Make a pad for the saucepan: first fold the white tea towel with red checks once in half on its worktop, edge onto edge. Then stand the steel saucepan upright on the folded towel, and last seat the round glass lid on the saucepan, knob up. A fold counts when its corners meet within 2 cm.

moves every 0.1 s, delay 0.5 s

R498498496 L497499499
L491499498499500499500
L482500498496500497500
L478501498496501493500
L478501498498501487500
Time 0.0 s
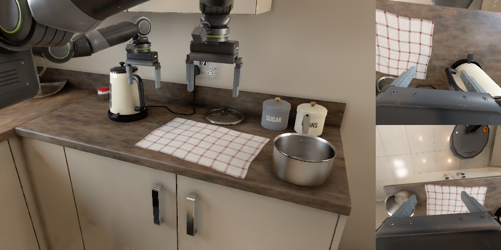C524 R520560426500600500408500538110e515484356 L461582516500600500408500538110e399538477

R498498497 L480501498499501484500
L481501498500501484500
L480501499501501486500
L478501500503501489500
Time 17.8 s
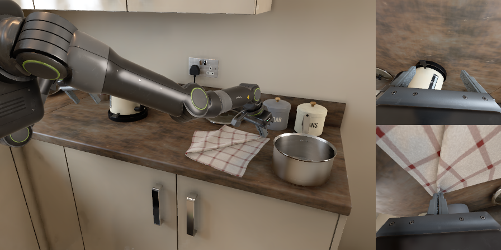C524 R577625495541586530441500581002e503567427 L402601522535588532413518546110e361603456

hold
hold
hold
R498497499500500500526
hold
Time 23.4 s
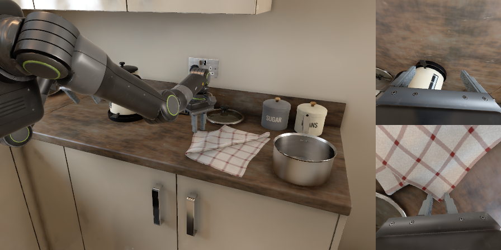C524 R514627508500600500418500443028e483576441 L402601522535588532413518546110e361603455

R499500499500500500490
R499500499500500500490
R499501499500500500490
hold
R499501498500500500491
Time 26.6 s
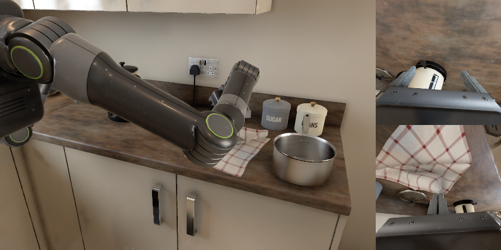C524 R530596470474578558409501458002e514566372 L402601522535588532413518546110e361603456

R507522480507503502500
R505522484
R503522486500500500500
R502522488
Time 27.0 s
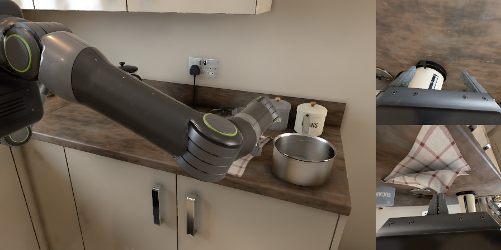C524 R536604454474558577405500468002e511559351 L402601522535588532413518546110e361603456

R502519490
R502515492
R500508495
hold
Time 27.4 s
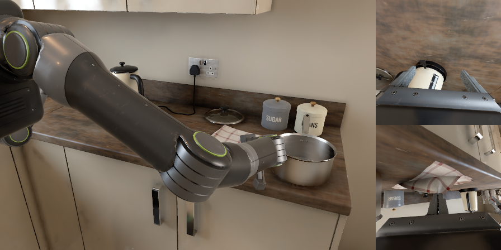C524 R540615444476547585404500473002e506565346 L402601522535588532413518546110e361603456

R498498499500500500500
hold
R499499500
R499499500
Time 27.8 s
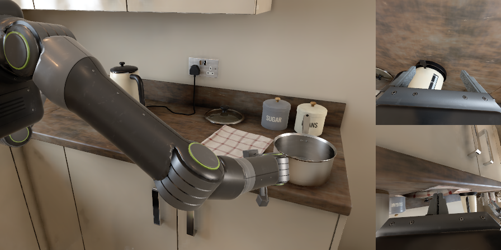C524 R542623440476547585404500473002e504570348 L402601522535588532413518546110e361603456

hold
hold
hold
hold
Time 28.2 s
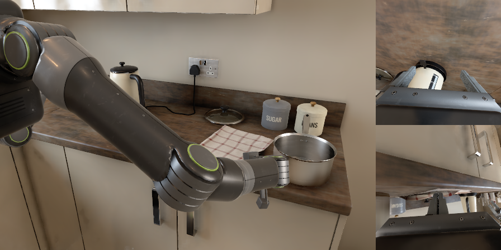C524 R542624440476547585404500473002e503571348 L402601522535588532413518546110e361603456

hold
hold
hold
hold
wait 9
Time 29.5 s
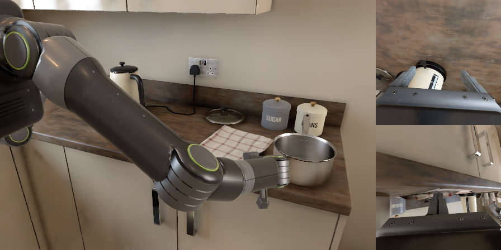C524 R542624440476547585404500473002e503571348 L402601522535588532413518546110e361603456

hold
hold
hold
hold
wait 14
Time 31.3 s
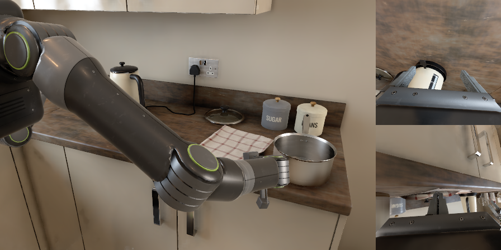C524 R542624440476547585404500473002e503571348 L402601522535588532413518546110e361603456

hold
hold
hold
hold
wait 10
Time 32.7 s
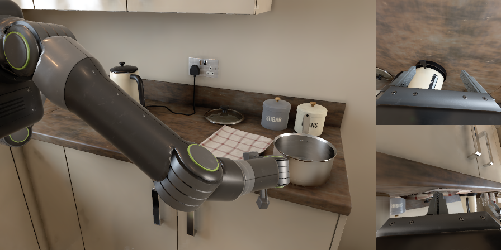C524 R542624440476547585404500473002e503571348 L402601522535588532413518546110e361603456

hold
hold
hold
hold
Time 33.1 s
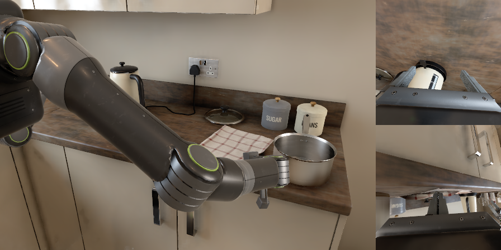C524 R542624440476547585404500473002e503571348 L402601522535588532413518546110e361603456

hold
hold
hold
hold
R499499499500500500534
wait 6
R499494495
R501487489
R503482484499500499500
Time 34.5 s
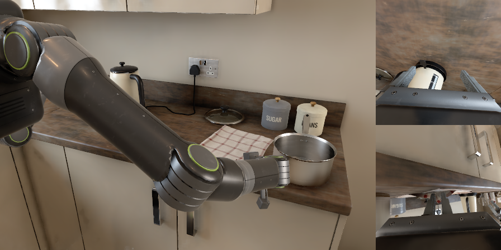C524 R542624440476547585404500473020e504571348 L402601522535588532413518546110e361603456

R503479483497500499500
R502479486492500497500
R501481491485500495500
R500481493480500495500
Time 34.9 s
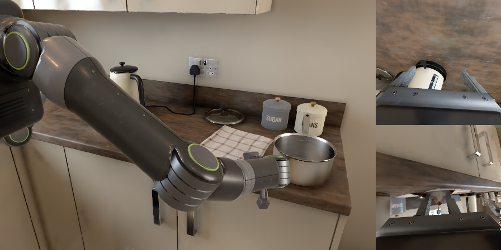C524 R542623439476547585404499473036e504570348 L402601522535588532413518546110e361603456

R500480494478500494500
R500481494479500494500
R500482494481500495500
R500485494485500496500
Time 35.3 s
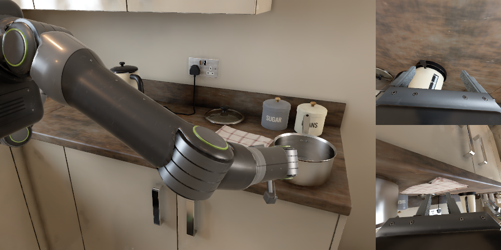C524 R544615432477553581404500473036e507557341 L402601522535588532413518546110e361603456

R500488495489500497500
R499492496493500498500
hold
hold
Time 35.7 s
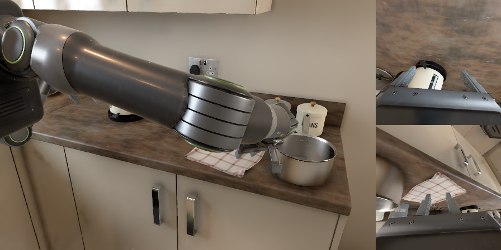C524 R545607430483578560404500473036e513538342 L402601522535588532413518546110e361603456

hold
hold
R500498506501505500504
R501498513501511500500
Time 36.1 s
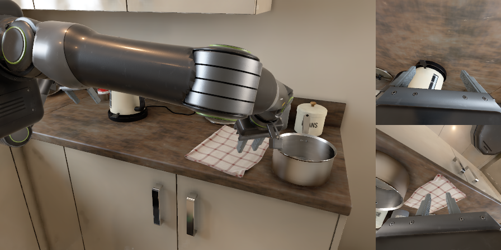C524 R546603428488588545404500473036e515530345 L402601522535588532413518546110e361603456

R503498519501516499500
R505499523501520499500
R505499527502523499500
R506499530502525499500
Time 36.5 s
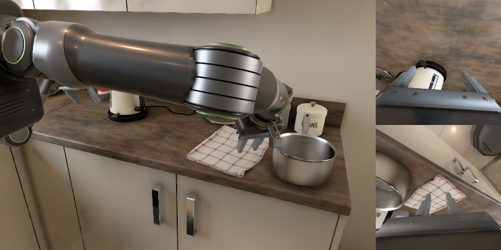C524 R546603428488588545403500474036e515530345 L402601522535588532413518546110e361603456

R506499531502526499500
R507499531502527499500
R508500530502527499500
R509500529502526498500
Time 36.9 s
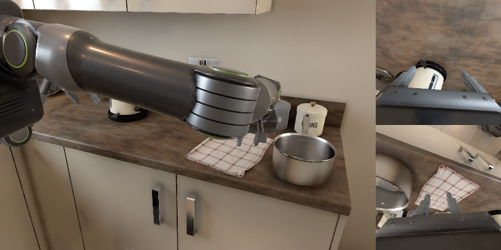C524 R548603437499588548400501496040e515538347 L402601522535588532413518546110e361603456

R511501529502526498500
R513503530502526499500
R516505533501524499500
R520507537501523499500
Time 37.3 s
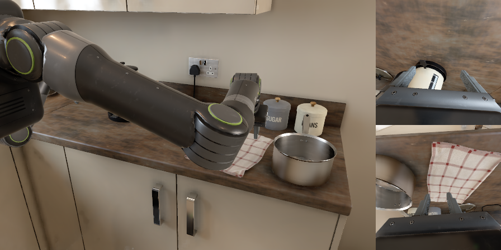C524 R551603451519587546406501535040e514556356 L402601522535588532413518546110e361603456

R523508537501523498500
R524510535501523498500
R523511529501521499500
R521512522501518499500
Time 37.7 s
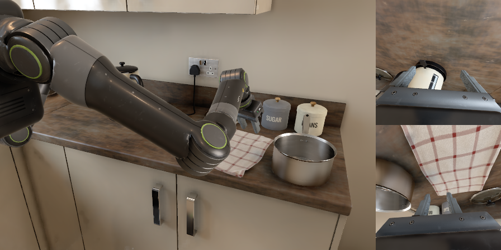C524 R557604466539585536431501573040e510573377 L402601522535588532413518546110e361603456

R520516513501511498500
R518519506
R515517500
R511513497
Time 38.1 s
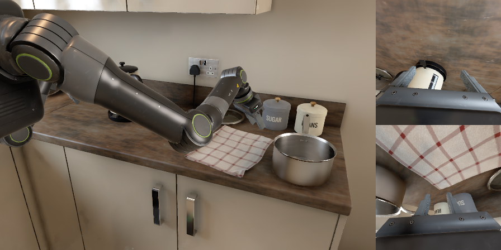C524 R568609483550584522460500592040e504578406 L402601522535588532413518546110e361603456

R506507497
hold
hold
hold
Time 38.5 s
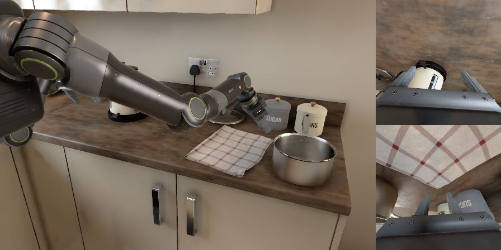C524 R576615490554583515473500596040e501572422 L402601522535588532413518546110e361603455

hold
hold
hold
R499498498
hold
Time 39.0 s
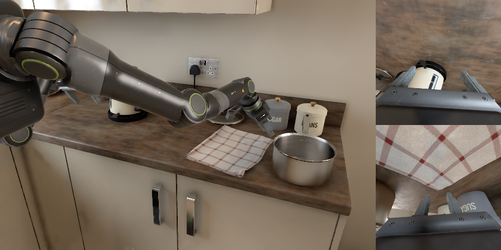C524 R579619490554583515473500596040e501570425 L402601522535588532413518546110e361603456

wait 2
R497488495498496502530
R496477490496491504500
R497467485494488505500
R497462481492485506500
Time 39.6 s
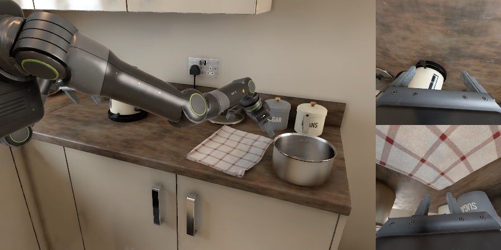C524 R579619489554583515473500596040e502570425 L402601522535588532413518546110e361603456

R495461473491481508500
R494465464490479509500
R493477455490480508500
R492490450490482508500
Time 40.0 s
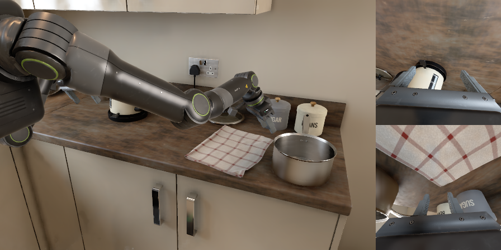C524 R579613487549586516464503593051e504570422 L402601522535588532413518546110e361603456

R492497453492484507500
R493500460494487506500
R495505473495492504500
R497508485497496502500
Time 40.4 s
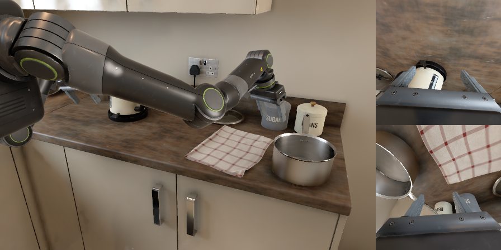C524 R577597474534593516439509578070e512564411 L402601522535588532413518546110e361603456

R498506493499498501500
R498501497
hold
hold
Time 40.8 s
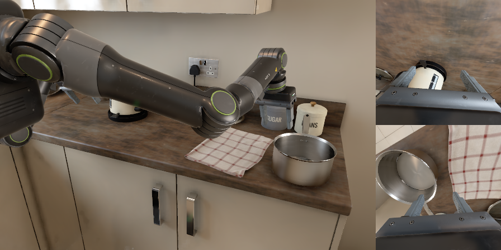C524 R575597455523597511422511562070e517561394 L402601522535588532413518546110e361603456

R498506497500500500475
R499514495
R499519496499500499500
R499521498
R500521498
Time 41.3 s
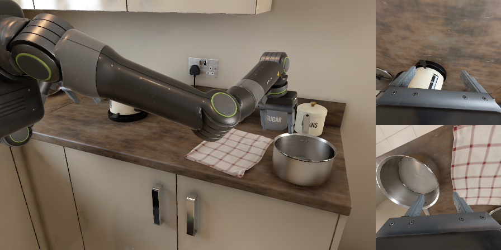C524 R575599452521597510420511559070e517561391 L402601522535588532413518546110e361603456

R500520498
R499516499
R499511498
R499505498
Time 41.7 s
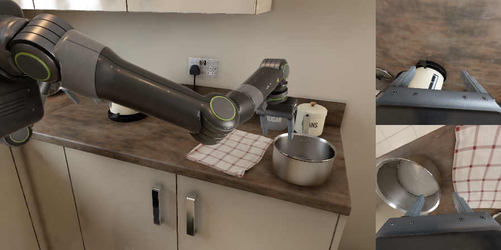C524 R575605451521597510420511559064e516564390 L402601522535588532413518546110e361603456

R498501499
hold
hold
hold
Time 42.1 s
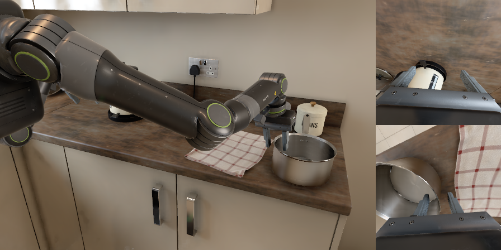C524 R575614451521597509420512559045e514567391 L402601522535588532413518546110e361603456

hold
hold
hold
hold
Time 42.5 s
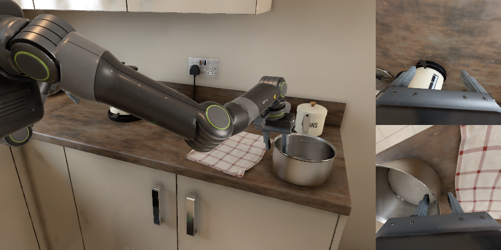C524 R575616451521597509420512559045e514568391 L402601522535588532413518546110e361603456

R499498500501500500460
R499498500501500500460
R498499499500500500460
R498499499
R498499499500500500460
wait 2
R499498499
R499493499
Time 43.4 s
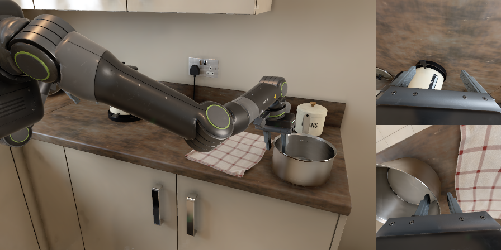C524 R575616451521597510420511559033e514568391 L402601522535588532413518546110e361603456

R499484499
R495475501
R487473504
R477476508
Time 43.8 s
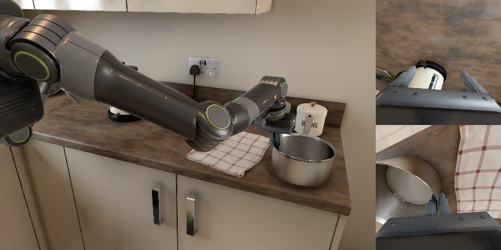C524 R575616451520597510420511559006e514568391 L402601522535588532413518546110e361603456

R467485513
R461493517
R458496519
R457496519
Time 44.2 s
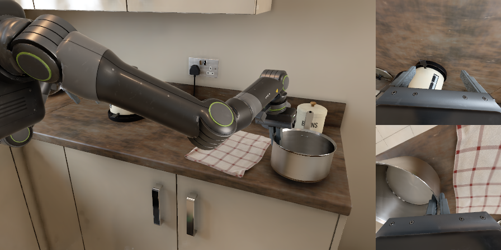C524 R575612451519598510420510559006e515566391 L403601522535588532413518546110e361603456

R456496518
R457495520
R459495522
R464496526500500499500
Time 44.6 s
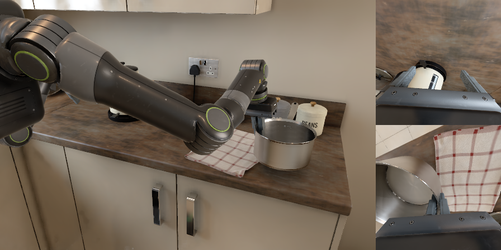C524 R560606458520597510420511559006e513569390 L402601522535588532413518546110e361603456

R472497530501501499500
R480498532501502499500
R486499532500503498500
R491501528499503498500
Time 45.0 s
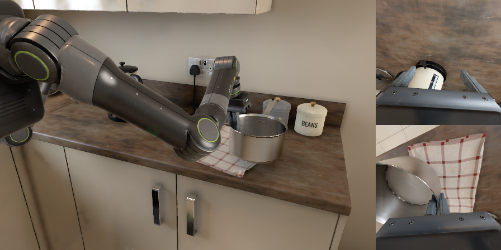C524 R541605467520597510420511560006e508577395 L402601522535588532413518546110e361603456

R494506520
R496510511
R498512503
R499508499500501498500
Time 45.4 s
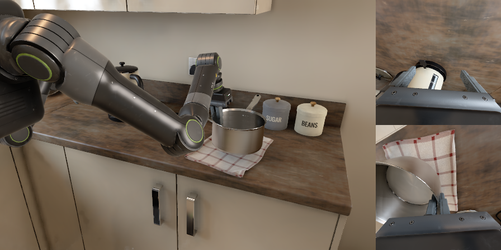C524 R530605480520597510422509562006e499582409 L402601522535588532413518546110e361603456

R499502499
hold
hold
R498496498499500498500
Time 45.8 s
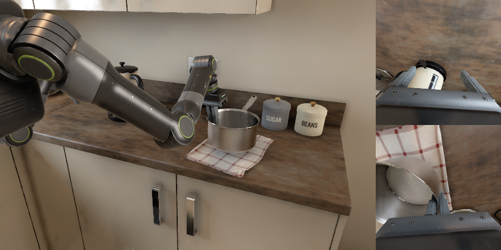C524 R528610489520597510423510563006e493583419 L402601522535588532413518546110e361603455

hold
hold
R499497499
hold
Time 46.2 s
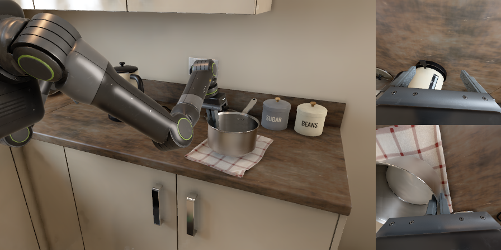C524 R528612489521597510424510564006e492585419 L402601522535588532413518546110e361603455

R499499499499500497500
R499501499
R498502499
R498501499
R499502498
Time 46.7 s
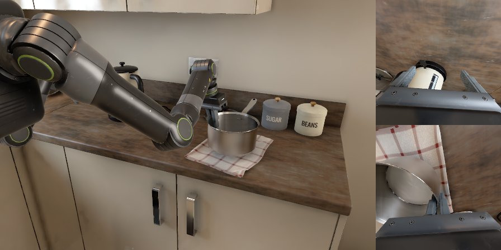C524 R528612488521597510424510564006e492585419 L402601522535588532413518546110e361603456

R499502498
R499501499
R499501499499499498500
R498497499499500498500
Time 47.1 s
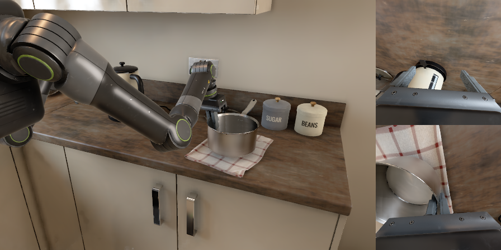C524 R528614488522597509424511564006e491585419 L402601522535588532413518546110e361603456

hold
hold
hold
hold
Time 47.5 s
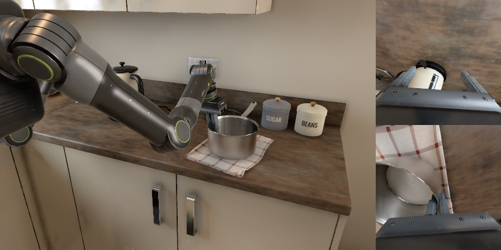C524 R528616488522597509424511564006e491586418 L402601522535588532413518546110e361603456

hold
R500498499500500500540
R500498499500499500540
R499498499500499499540
R499499499500500498540
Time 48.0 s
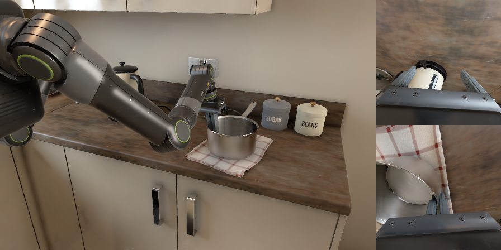C524 R528616488522597509424512564006e491586419 L402601522535588532413518546110e361603456

R499499499500500498540
R498499499500500499540
R498499499500500500531
hold
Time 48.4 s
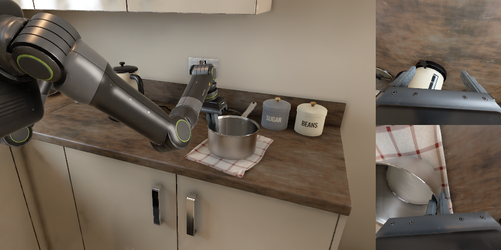C524 R529616488521597509423510563006e491586419 L402601522535588532413518546110e361603456

R499499499
hold
hold
R497491499
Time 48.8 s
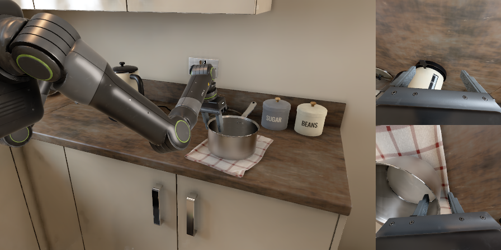C524 R528616488522597510423511563051e491586418 L402601522535588532413518546110e361603456

R495482498
R492472497502500499500
R491465497506499499500
R494467505508498498500
R499475515507498495500
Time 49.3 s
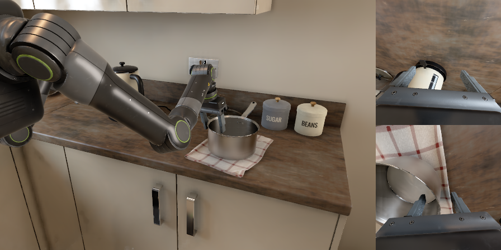C524 R529616488522597509423511563063e491586418 L402601522535588532413518546110e361603456

R504483527511498492500
R508490537518496489500
R511492539522495488500
R511492538523494488500
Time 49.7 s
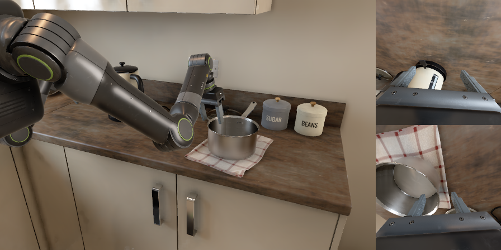C524 R526605488523596514423509563063e494584417 L402601522535588532413518546110e361603456

R510494537522494488500
R509495536522495488500
R509497537516497492500
R509501538
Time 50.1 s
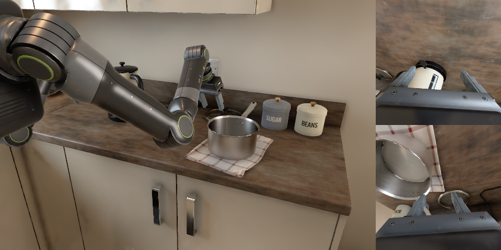C524 R527597497531591529422507562063e493584420 L402601522535588532413518546110e361603456

R509503537
R508504534
R507503526500500499500
R504502518
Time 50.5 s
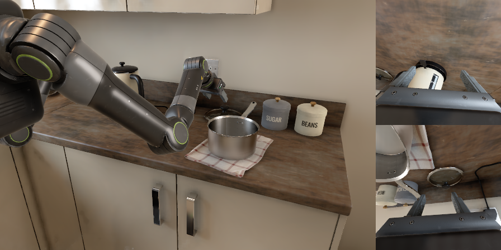C524 R533594516542566562417501556063e489588418 L402601522535588532413518546110e361603455

R502501510
hold
hold
hold
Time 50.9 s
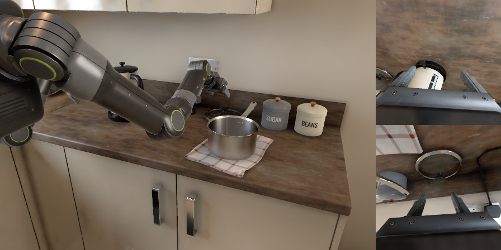C524 R537596531543562566416500555063e487582431 L402601522535588532413518546110e361603456

hold
R498500499 L499500500
R498506499e499504503 L499506499e499506503
R498514499e500513503 L498514499e499515503
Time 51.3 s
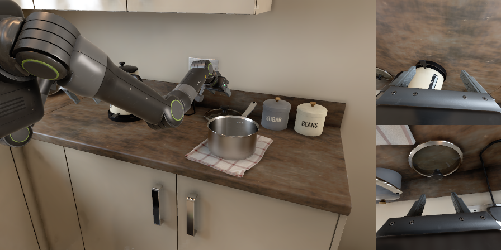C524 R539597538543561566416500555063e486578436 L402601522535588532413518546110e361603455

R499519499e500518503 L499520499e499520503
R499519500e500518503 L499520500e499520503
R499516500e500517503 L499517500e499519504
R498509499e500511503 L498511499e499512504
hold
